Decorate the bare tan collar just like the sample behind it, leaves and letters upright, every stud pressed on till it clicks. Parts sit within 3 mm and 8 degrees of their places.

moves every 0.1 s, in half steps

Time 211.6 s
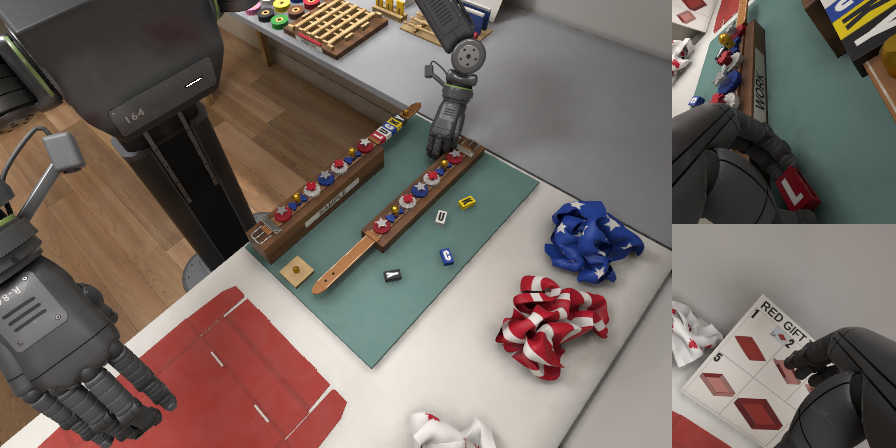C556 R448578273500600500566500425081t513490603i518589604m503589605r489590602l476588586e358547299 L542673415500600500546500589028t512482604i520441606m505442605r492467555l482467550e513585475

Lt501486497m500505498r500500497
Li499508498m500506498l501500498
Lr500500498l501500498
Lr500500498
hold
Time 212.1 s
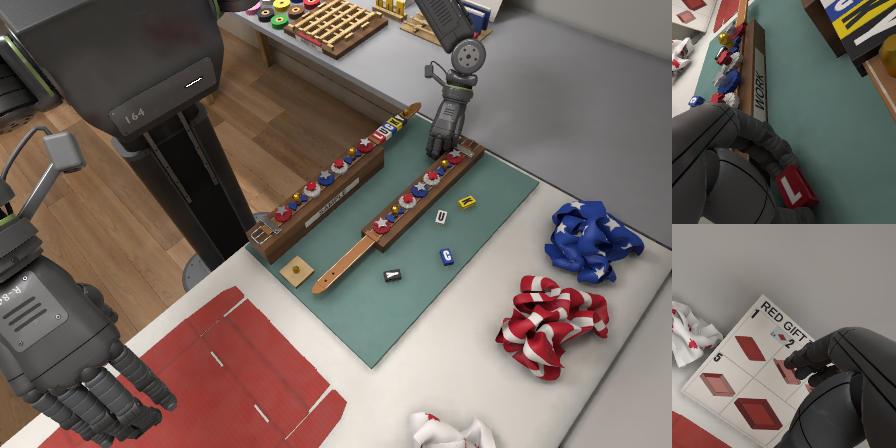C556 R448578273500600500566500425081t513490603i518589604m503589605r489590602l476588586e358547299 L542673415500600500546500589027t512481604i520441605m506442605r492467551l483467546e513585475

Lt502488497r500500498l500500498
hold
hold
L497474501r500499498l500499498
L497446501
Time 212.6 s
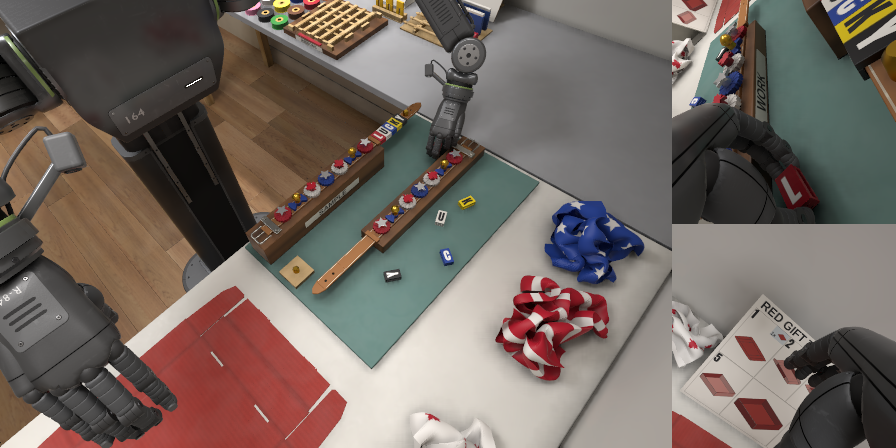C556 R448578273500600500566500425081t513490603i518589604m503589605r489590602l476588586e358547299 L542671414501600500546500589027t512481604i520441605m506442605r492466549l482466544e513585476

L497410501
L493392496
L473402470502490501500r500499499l500499499
L449428439502478501500
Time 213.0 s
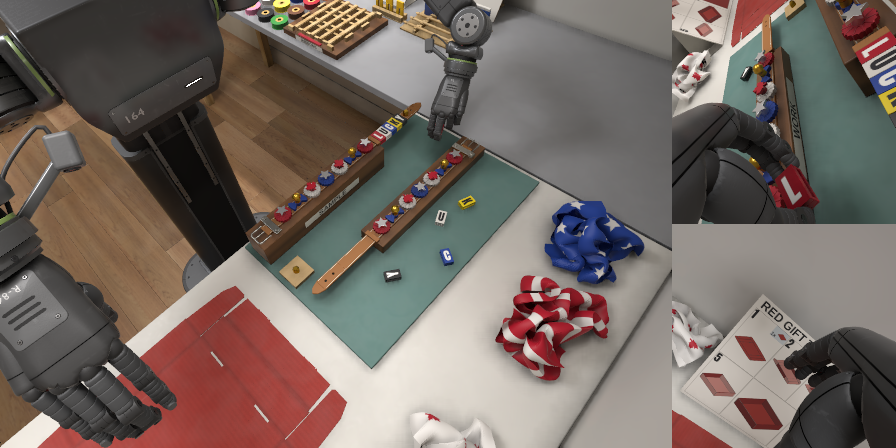C556 R448578273500600500566500425081t513490603i518589604m503589605r489590602l476588586e358547299 L541657413501600500545500589027t512481604i520441605m506442605r492466548l482466543e508583483

L427462412501468503500
L416482399499464502500
L410494396497462501500r499499499
L408496392498460499500
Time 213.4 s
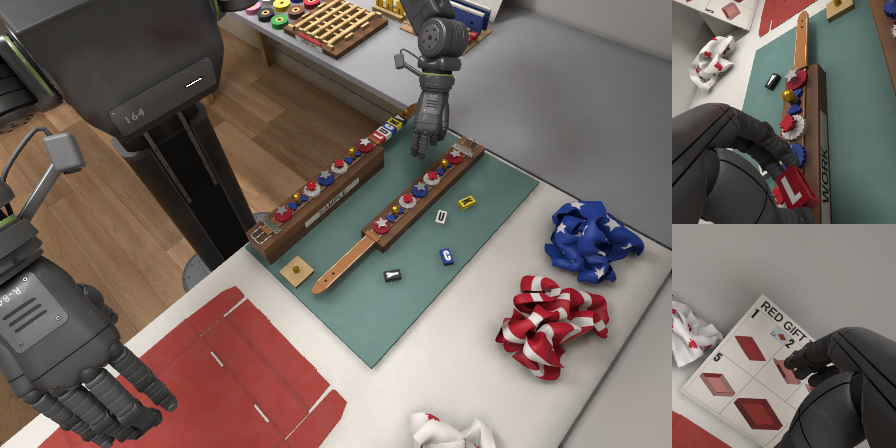C556 R448578273500600500566500425081t513490603i518589604m503589605r489590602l476588586e358547299 L527652395500600501523499597027t512481604i520441605m506442605r492465547l482465543e509582482

L407498394497460501500
L406498391497460501500
L406498391497460501500
L406498391497462501500e545504390
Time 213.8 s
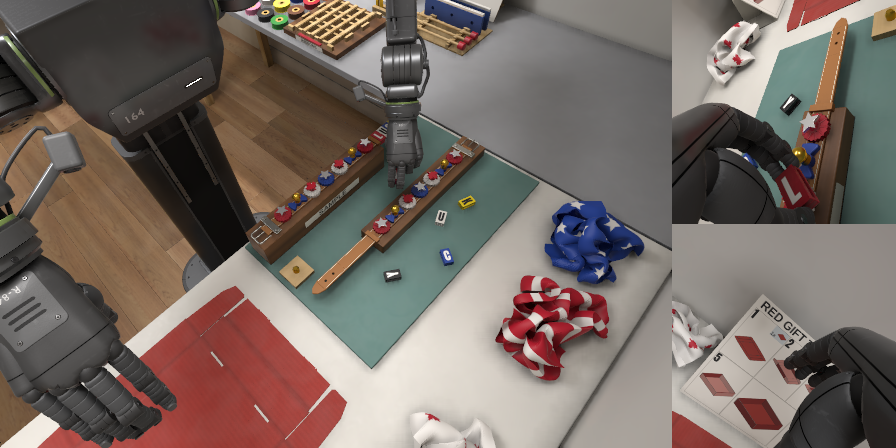C556 R448578273500600500566500425081t513490603i518589604m503589605r489590602l476588586e358547299 L512652377500600502500498600027t512481604i520441605m506442605r491464547l482465542e515582471

L406498391496460500500
L406498391496460498500
L408498392496460498500
L409500391498460499500
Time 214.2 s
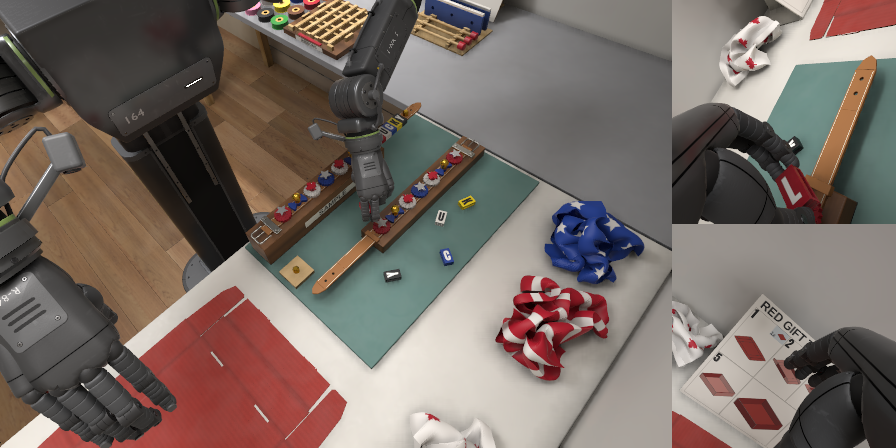C556 R448578273500600500566500425081t513490603i518589604m503589605r489590602l476588586e358547299 L497652358500600501477499597026t512481604i520441605m506442605r491464547l482465542e522585450

L409500391498460499500e497534331
L408500392498460499500e481530327
L408498392498460499500e463526326
L407500394498460499500e446506324
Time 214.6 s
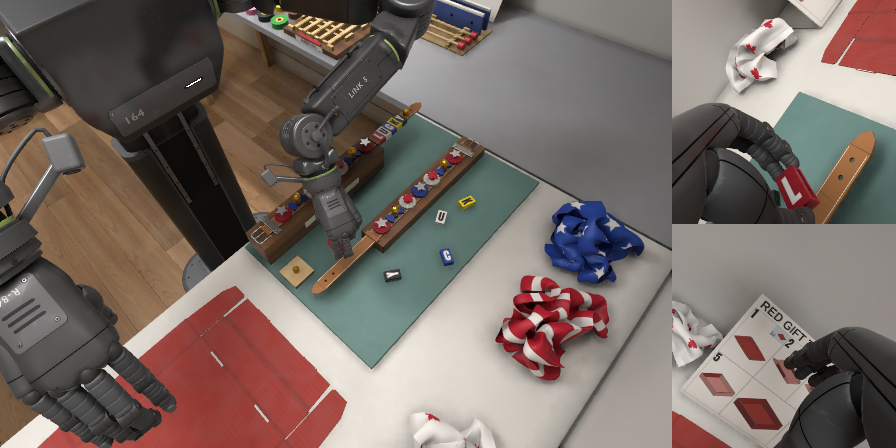C556 R448578272500600500566500425081t513490603i518589604m503589605r489590602l476588586e358547299 L482652339500600501455499589026t512481604i520441605m506442605r491464547l482465542e520591421

L407502394498460499500e430482325
L412512401498462499500e417464336
L435542427498472499500e420466369
L462570457498484499500e438488415
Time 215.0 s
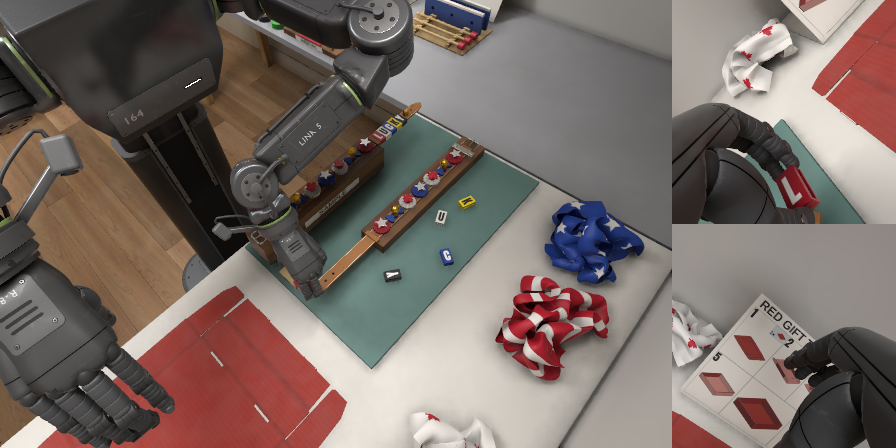C556 R448579272500600500566500425081t513490603i518589604m503589605r489590602l476588586e358547299 L469656323500600500438500578026t512481604i520441605m506442605r491464547l482465542e508587393

L486580484e461512454
L498568499500498500500
L503542504t503487498
hold
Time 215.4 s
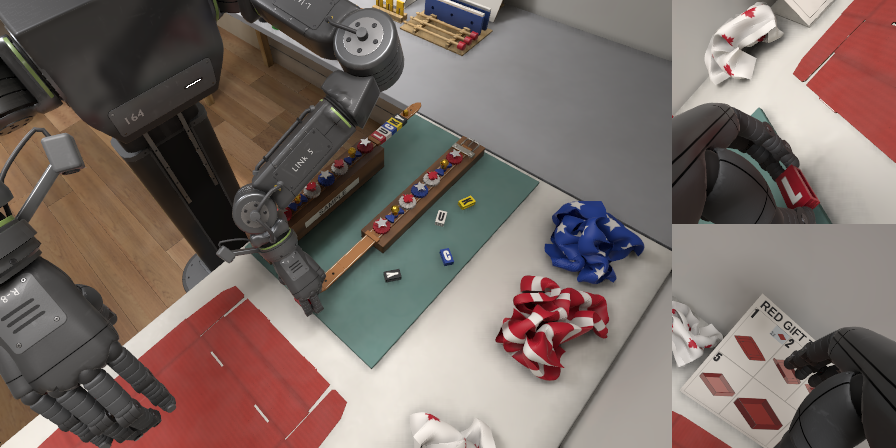C556 R448578273500600500566500425081t513490603i518589604m503589605r489590602l476588586e358547299 L468667322500600500436500577026t513481604i520441605m506442605r491464547l482465542e503589387

L501506503
hold
hold
hold
Lt500487497
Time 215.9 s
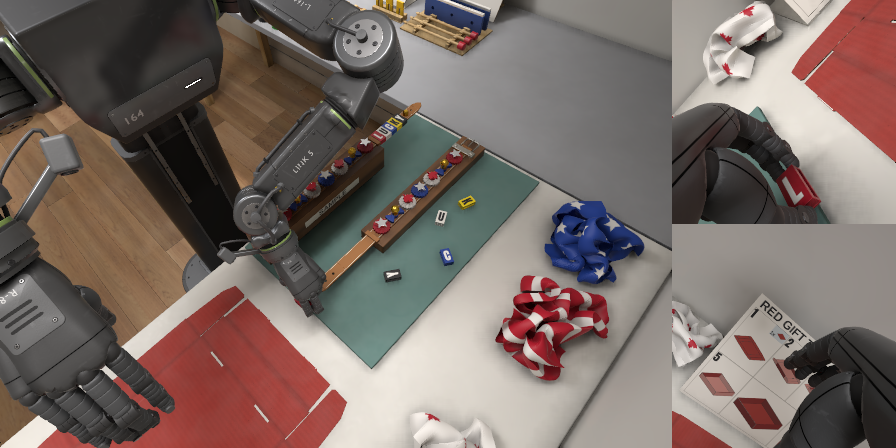C556 R448578272500600500566500425081t513490603i518589604m503589605r489590602l476588586e358547299 L468668322500600500436500577026t514481605i520441605m506442605r491464547l482465542e503590387

hold
L502498505
hold
hold
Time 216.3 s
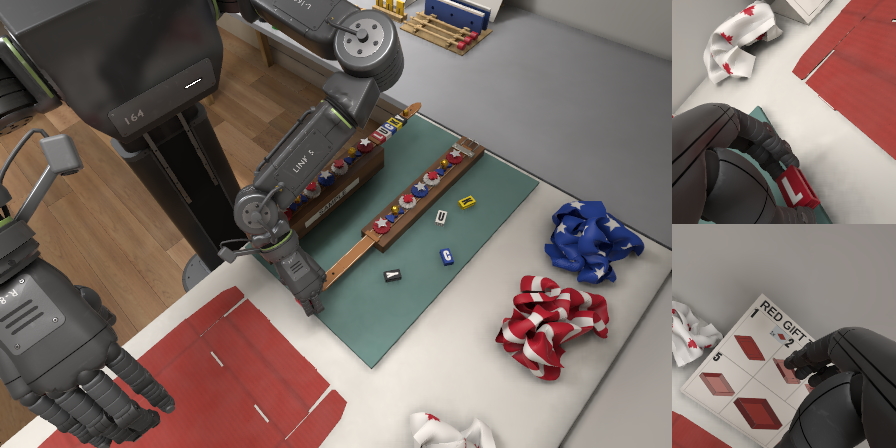C556 R448578272500600500566500425081t513490603i518589604m503589605r489590602l476588586e358547299 L469667322500600500436500577026t513481605i520441605m506442605r491464547l482465542e503590387

L501500503
L501500503
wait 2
L504498509
L509498514
L513498518
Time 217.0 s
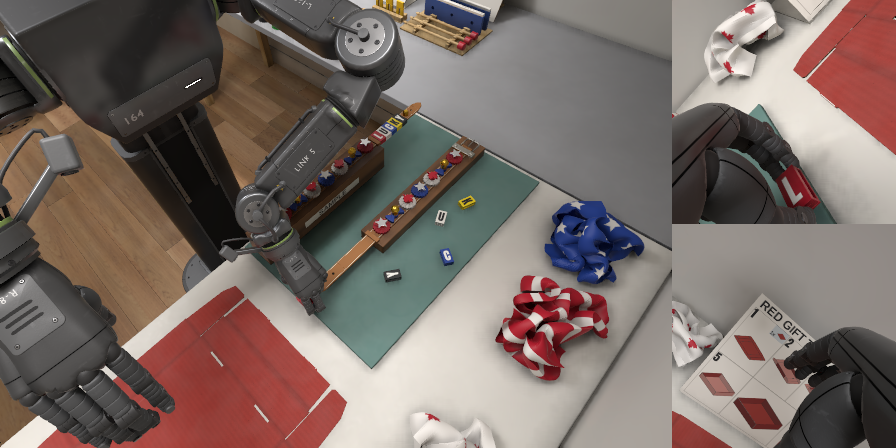C556 R448578272500600500566500425081t513490603i518589604m503589605r489590602l476588586e358547299 L469668323500600500436500577026t513481605i520441605m506442605r491464547l482465542e504590388

L515498519
L520498522
L525498525
L529500527
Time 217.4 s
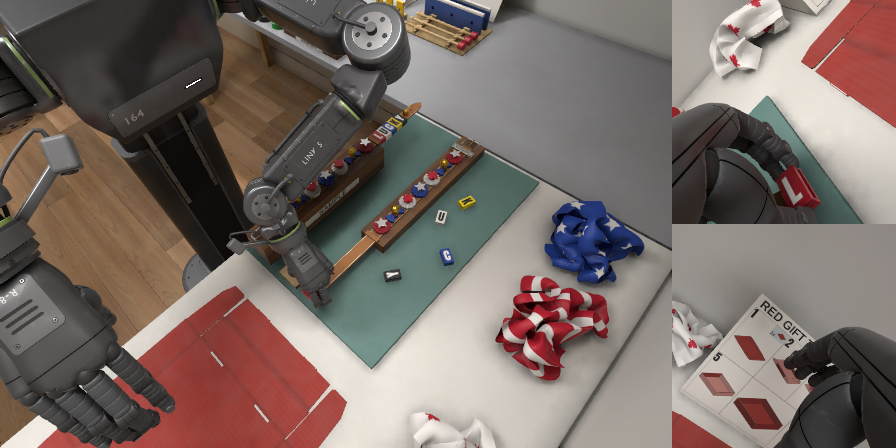C556 R448578272500600500566500425081t513490603i518589604m503589605r489590602l476588586e358547299 L472667326500600500436500577026t513481605i520441605m506442605r491464547l482465542e507589391

L528500528e519490524
L518500521
L510498512
hold
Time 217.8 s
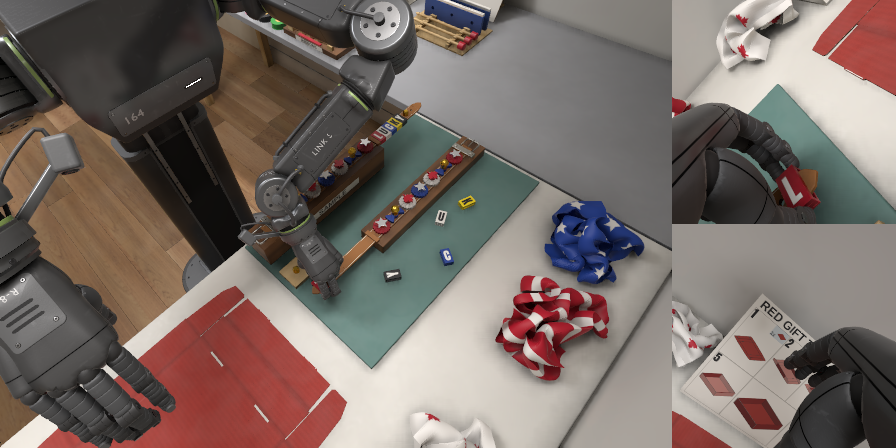C556 R448578273500600500566500425081t513490603i518589604m503589605r489590602l476588586e358547299 L476668329500600500437500577026t513481605i520441605m506442605r491464547l482465542e509588395

hold
hold
hold
L514498516t501489497i499506499m500504498
L531498532t501491498i499505499m500504499
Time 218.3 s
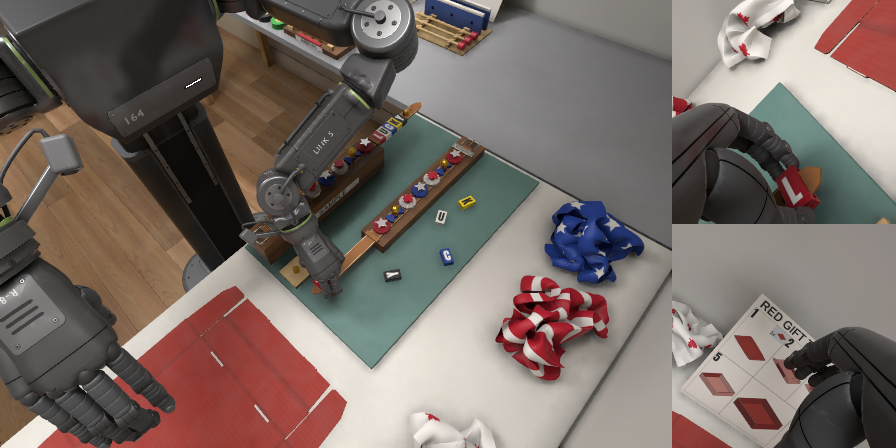C556 R448579272500600500566500425081t513490603i518589604m503589605r489590602l476588586e358547299 L477667331500600500436500577027t513481604i520441605m506442605r491464547l482465542e510588395

L548498546m500503499
L555500554t500492498i500505499r500500501l500500501e536486560
L559500559i500504499
L559500559t500493499
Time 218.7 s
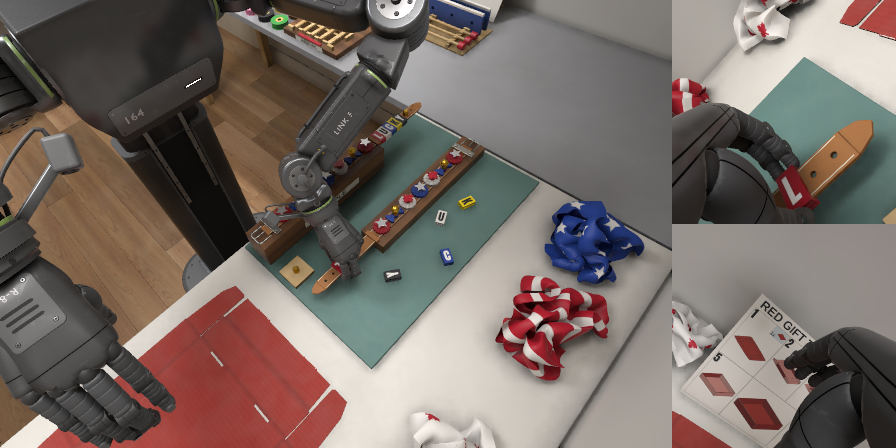C556 R448578273500600500566500425081t513490603i518589604m503589605r489590602l476588586e358547299 L486667339500600500436500577027t512481604i520441605m506442605r491464548l482465543e515586405

L559498559t501493499m499503499r500500501l500501501
L556498557e527484569
L549498549t501493499i499503500r500500501l501501501e519488558
L537500538m500502500l501500501e514502550
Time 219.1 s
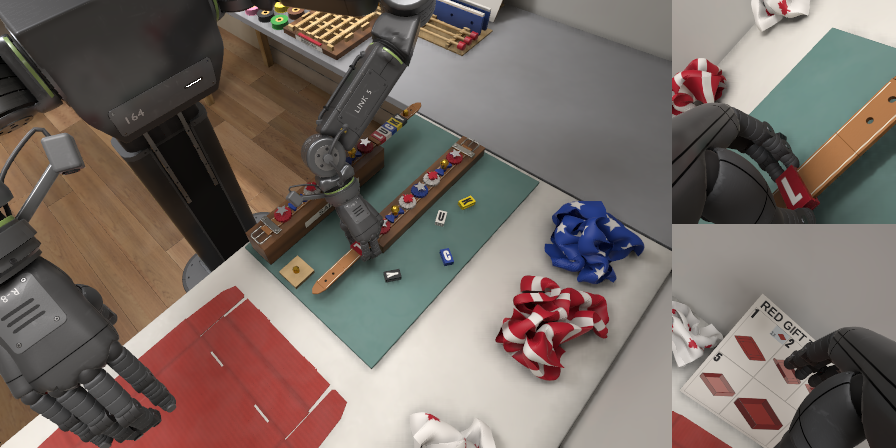C556 R448578273500600500566500425081t513490603i518589604m503589605r489590602l476588586e358547299 L495667348500600500436500577027t512482604i520441605m505442605r491465549l482466544e520584417

L528500528e511510544
L520500522r500500501e506516535
L513498514t501494499i500504499m500503499
hold
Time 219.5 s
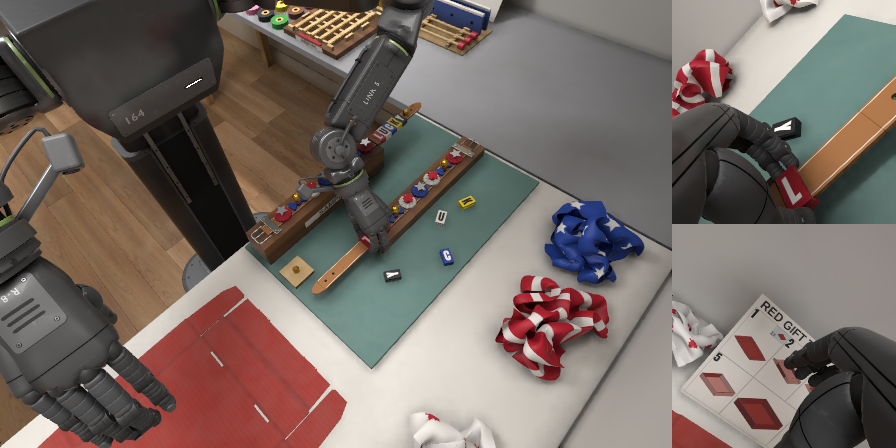C556 R448578273500600500566500425081t513490603i518589604m503589605r489590602l476588586e358547299 L499667352500600500436500577028t512481604i520441606m505441606r491465550l482466545e521586424

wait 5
L497500501
hold
hold
hold
Lt500495499i500503499m500502499
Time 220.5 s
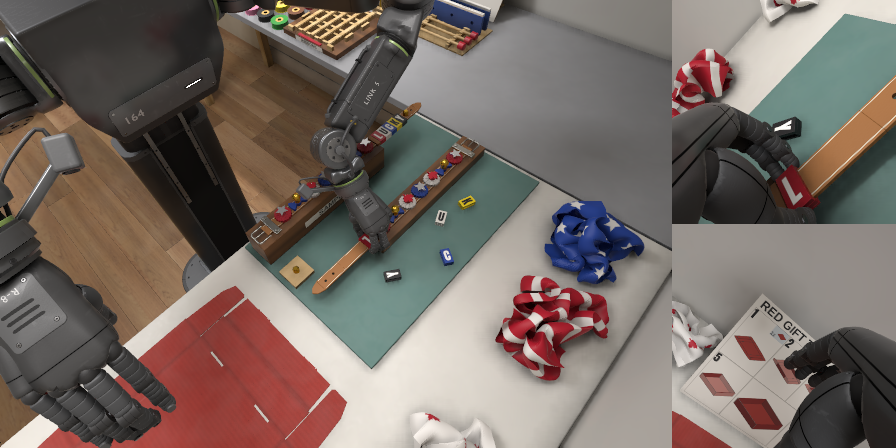C556 R448578273500600500566500425081t513490603i518589604m503589605r489590602l476588586e358547299 L499668352500600500436500577027t513482604i520441606m505442605r491465550l482466545e521586424

L499498502t500498500i500501500m500501500
Lt500501500i500499500m500499500
Lt500501500i500498500m500498500
Lt500502500i500498500m500498500
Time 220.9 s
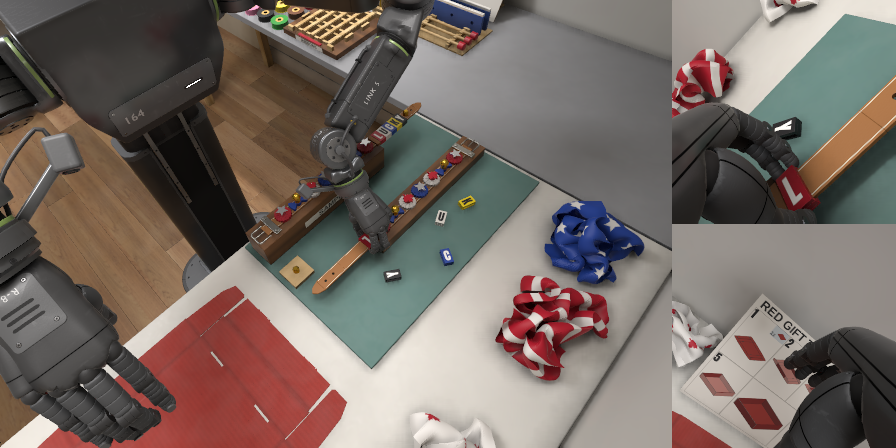C556 R448578273500600500566500425081t513490603i518589604m503589605r489590602l476588586e358547299 L499667352500600500436500577030t512483605i520440606m505441606r491465550l482466545e521586424

Lt500502500i500497500m500497500
Lt500503500i500497500m500497500
Lt500501500m500497500r500501502l500501502
Lr500501504l500501503
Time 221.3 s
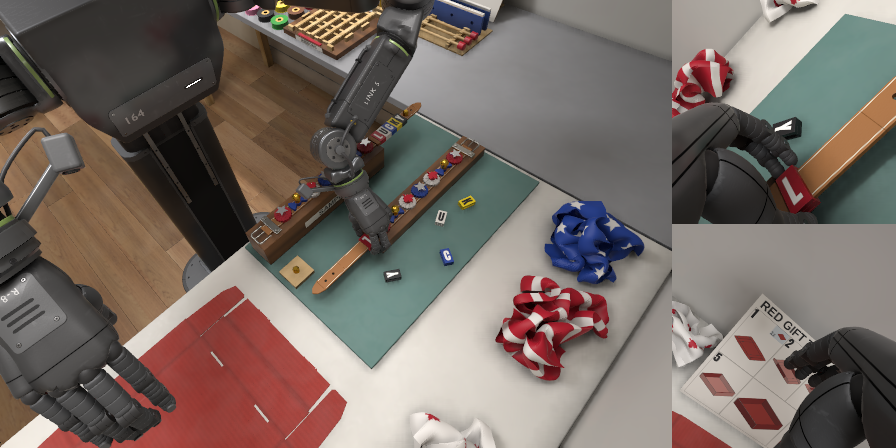C556 R448578273500600500566500425081t513490603i518589604m503589605r489590602l476588586e358547299 L499667352500600500436500577036t512485605i520436605m505437605r491465550l482466545e521586424

Ll500501503
L499496502r500501503l500500503
L503478504r500500502
L511458506500496500500
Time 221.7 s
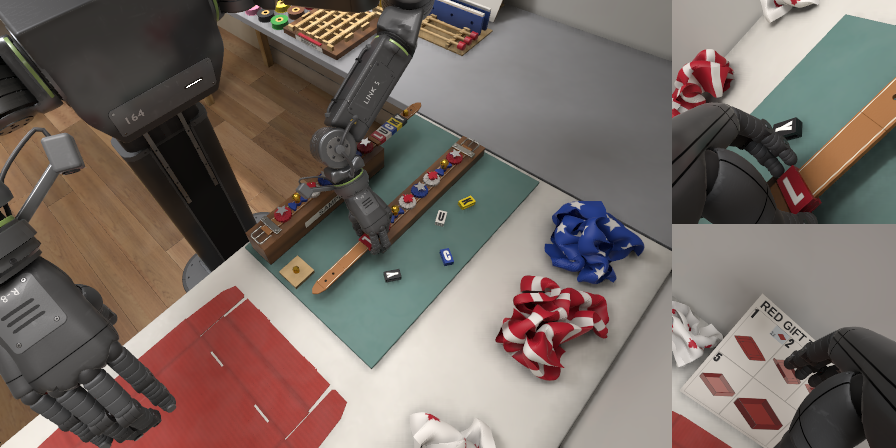C556 R448578272500600500566500425081t513490603i518589604m503589605r489590602l476588586e358547299 L499667352500600500436500577036t512485605i520436605m505436606r492466554l482467549e522585425

L535444514500486500500r500500501
L564440525500476500500e508464545
L590454536500466500500e506468557
L606470540500460500500e504480556
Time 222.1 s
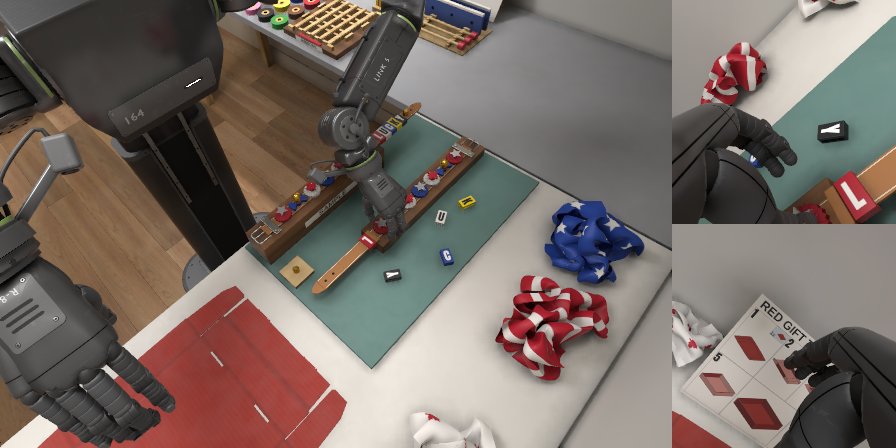C556 R448578273500600500566500425081t513490603i518589604m503589605r489590602l476588586e358547299 L508657355500600500428500569036t512485605i520436605m505436606r492466555l482467549e523580432

L613488544501456498500e503488549
L614498542501456498500
L609508542501458498500
L599520539501462498500
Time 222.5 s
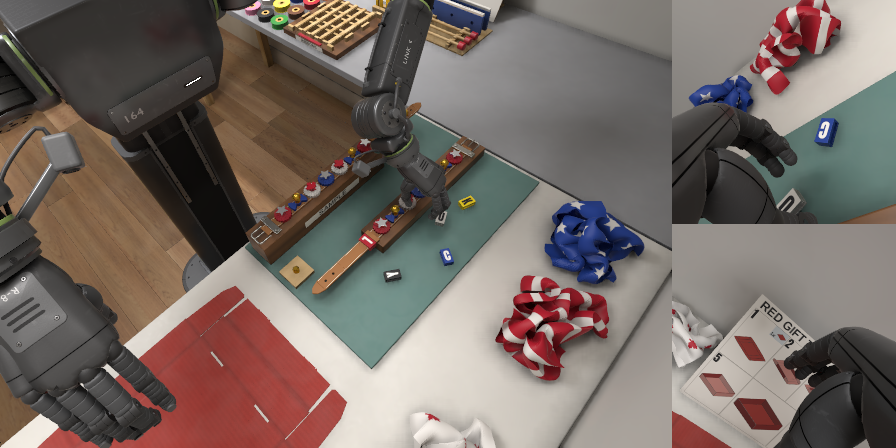C556 R448578273500600500566500425081t513490603i518589604m503589605r489590602l476588586e358546299 L527657362500600500413499549036t512485605i520436605m505436606r492466555l482467549e523579440

L573528529499472497500
L544530519498484499500
L519524510498492499500
hold
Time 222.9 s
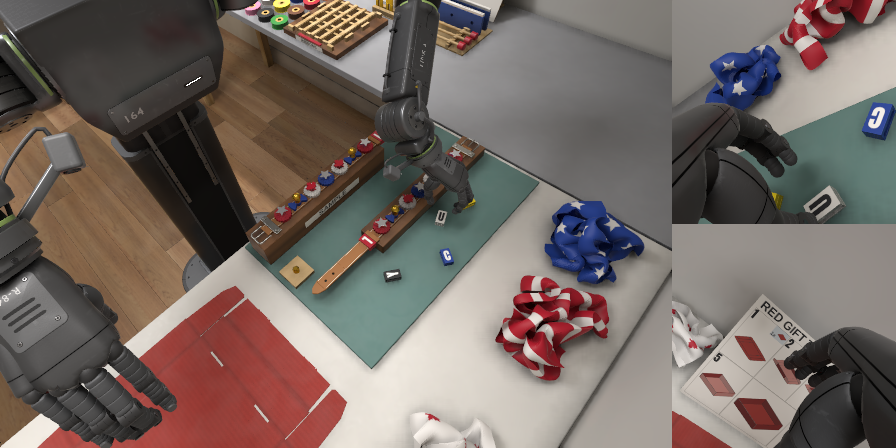C556 R448578273500600500566500425081t513490603i518589604m503589605r489590602l476588586e358546299 L537661366500600500407500538036t512485605i520436605m505436606r492466555l482467549e523581442

hold
hold
hold
hold
L497516501t500497500i500503500m500503500
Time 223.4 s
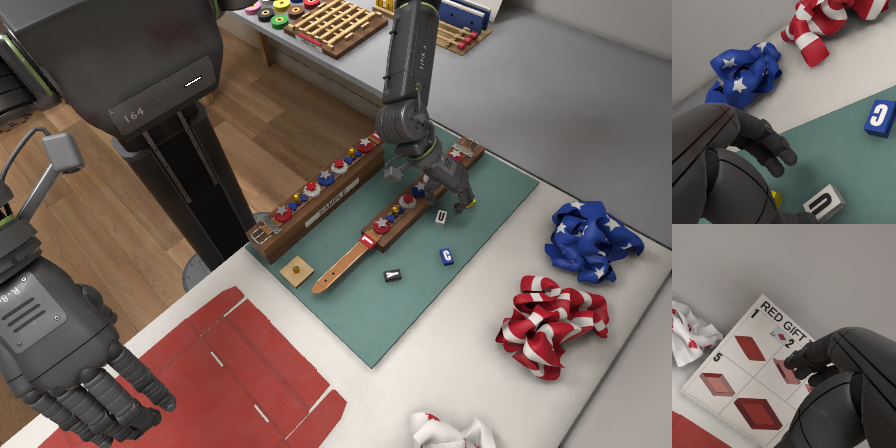C556 R448578273500600500566500425081t513490603i518589604m503589605r489590602l476588586e358546299 L537662366500600500407500537036t512485605i520436605m505436606r492466555l482467549e523582442

L499532502i500502500m500502500
L499546502t501494499i499503499m500503499r500500498l501500499e500518475
L499550502t500499500i500501500m500501500r500501500l500501501
L497544501t500496499i500503499m500503499r500500499l501500500
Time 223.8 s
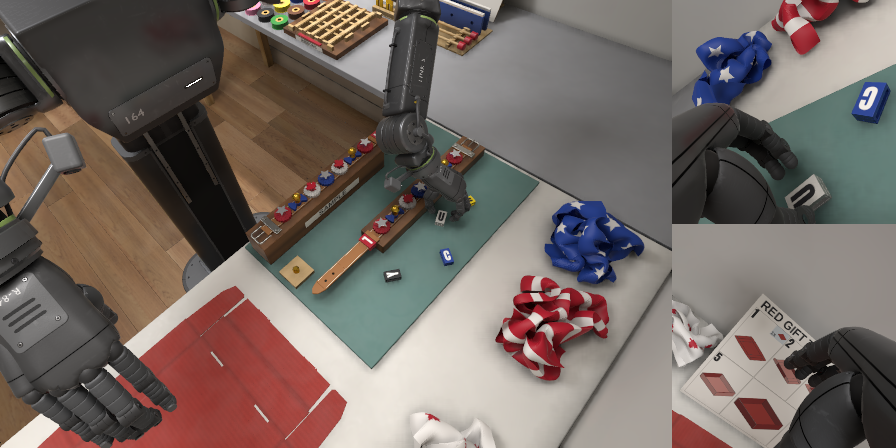C556 R448579273500600500566500425081t513490603i518589604m503589605r489590602l476588586e358547299 L537670367500600500407500537029t513481604i520439605m505439605r492467555l482467549e523584440

L497532501t500500501i500501500m500502500r500500501l500500501
L496518503t500498500m500501500
Lt500496499i500501500m500502499r500500499l500500499
L499502502t500499500i500499500m500501500r500500501l500501500
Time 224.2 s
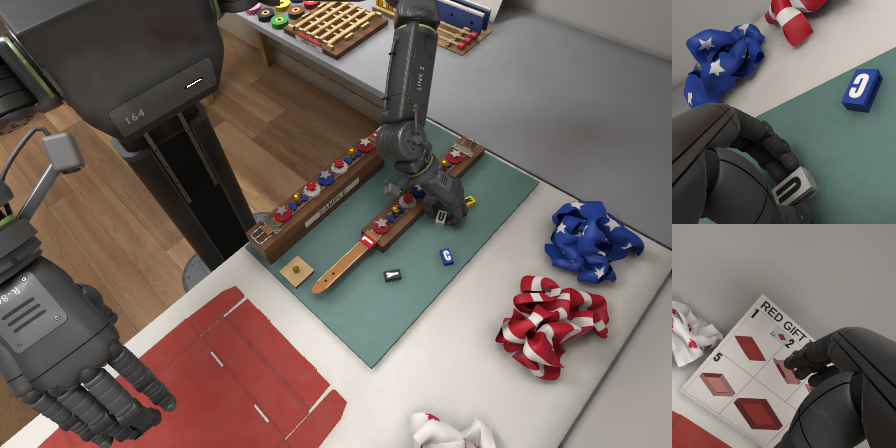C556 R448578273500600500566500425081t513490603i518589604m503589605r489590602l476588586e358547299 L537673367500600500407500537024t513478604i520441605m505442604r492466555l482467549e523586438

L499500502t500501500i500501500m500500501
Lt500503501m500499501r500500501l500500501
hold
Lt500496500i500503500m500505500
Lt500495500i500503501
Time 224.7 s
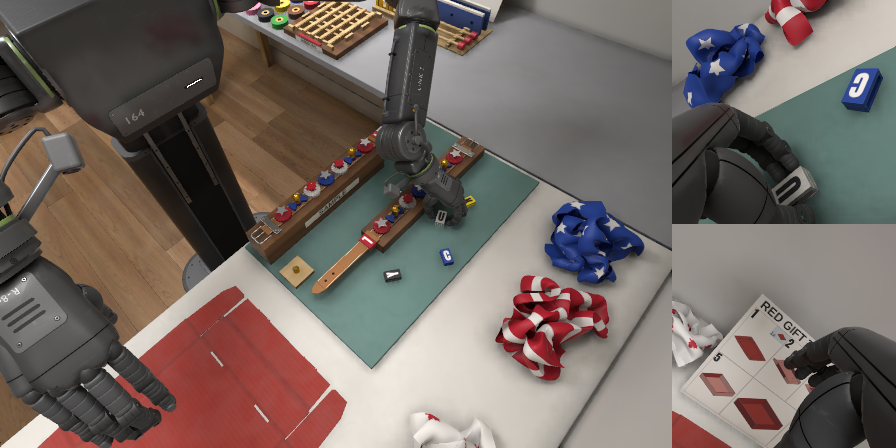C556 R448578273500600500566500425081t513490603i518589604m503589605r489590602l476588586e358547299 L537673367500600500407500537023t513479605i520442605m505443605r492466556l482467550e523587438

Lt500494500i500504501m500505500
Lt500496500i500504500m500506500
Lt500496500i500506500m500505500
Lt500500499i500507500m500501500
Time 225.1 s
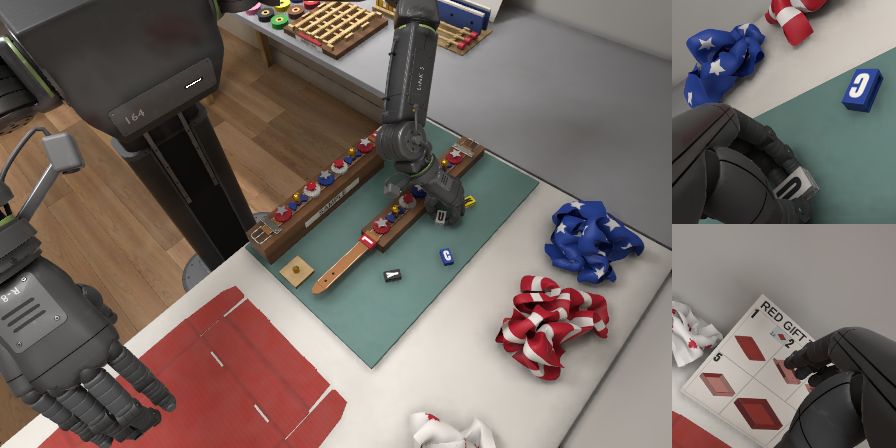C556 R448578273500600500566500425081t513490603i518589604m503589605r489590602l476588586e358547299 L537673367500600500407500537015t513475605i520447606m505448606r492466556l482467550e523587438

Li500504500
Lt500493498i500501499m500504498r500500499
L497496501t501487497i499502498m500506498r500500498l500500498
L493482496500506500500t502484496i499504498m499507497r500500497l501500498
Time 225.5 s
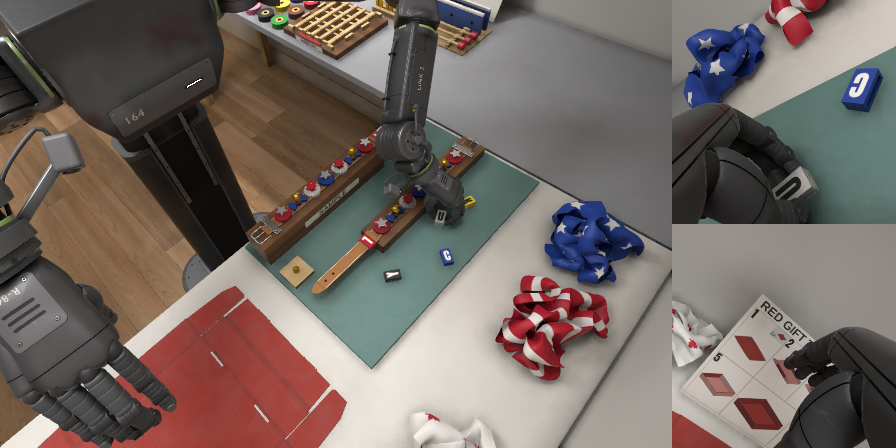C556 R448578273500600500566500425081t513490603i518589604m503589605r489590602l476588586e358547299 L537673367500600500407500537013t513474604i520447605m506448606r492466554l482467549e523587438

L487466491500512500500t501487496i499506498
L475462480500524500500t501488497m499507497r500500498l501499498
L466468471500534500500r500500498l501500498
L457480461500542500500r500500498
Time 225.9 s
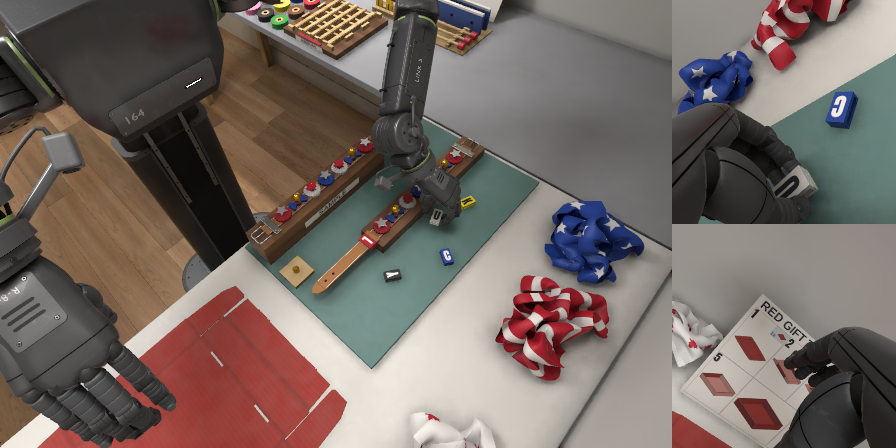C556 R448578273500600500566500425081t513490603i518589604m503589605r489590602l476588586e358547299 L533668363500600500414500550012t513474604i520448605m505448605r492466552l483467547e523584439

L456488459500546500500r500500498l500500498
L454496460500548500500
L454498460500548500500r500500498l500500498
L454498460500548500500
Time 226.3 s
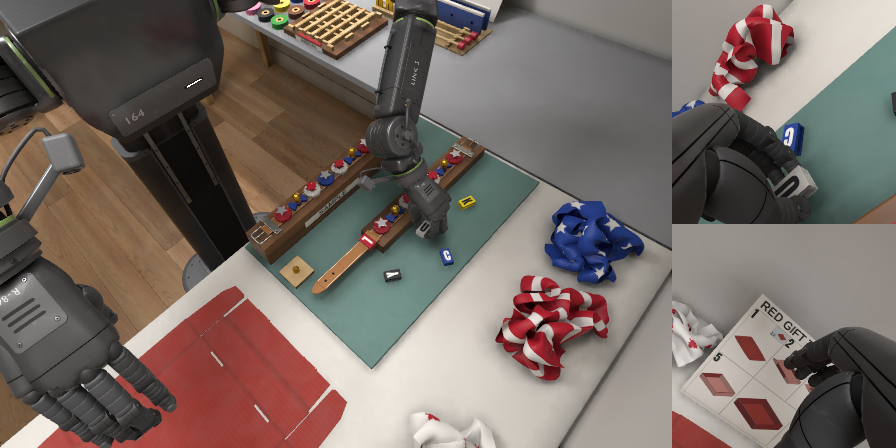C556 R448578273500600500566500425081t513490603i518589604m503589605r489590602l476588586e358547299 L525667355500600500431500572012t513474604i520448605m505448605r492467550l482467545e523583436

L454498460500546500500
L454498460499546502500r500499498l500499499
L454498460499546502500
L454498460499548502500
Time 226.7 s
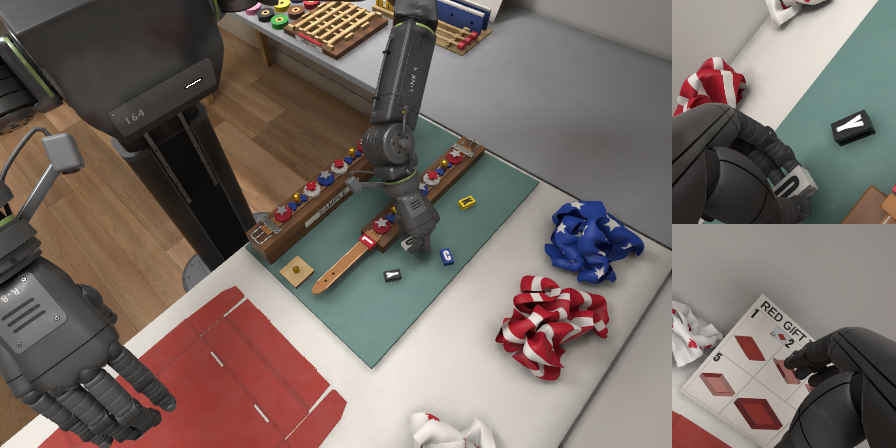C556 R448578273500600500566500425081t513490603i518589604m503589605r489590602l476588586e358547299 L518667348500600501453500588012t513474604i520448605m505449605r492466548l482466544e523583432

L454498460498548499500
L454498460498548499500e495496463
L453498461500546500500e494498460
Re502496501 L453500461499546502500r499499499l500499499e492502460
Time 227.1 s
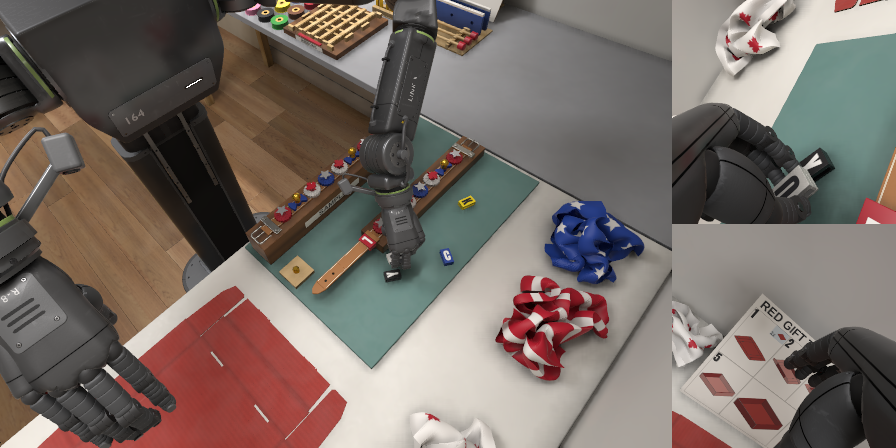C556 R448579273500600500566500425081t513490603i518589604m503589605r489590602l476588586e358547299 L510667341501600501480500598012t513474604i520448605m505449605r492466548l482466544e522582425

L454500460500546500500e490498454
L454500460499548502500e488494451
L454502460500548500500e485492447
L455506460499546502500e482492441
